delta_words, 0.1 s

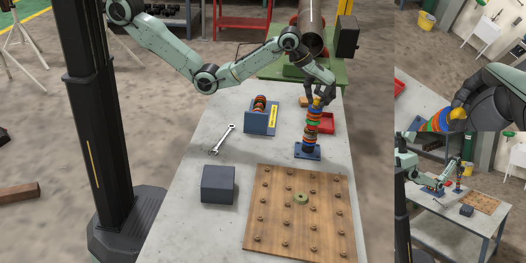R 424 665 1169, 0 100 1, 96 0 -27, 16, tips 20 37 149, 31 73 149, 7 73 150, -13 52 68. Base. Camera 894, -1 56 83, 100 2 0

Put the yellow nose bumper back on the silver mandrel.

R up 1 near 1 tipaway 0 open 1t500499500i500501500m500501500r500500500 B500500500
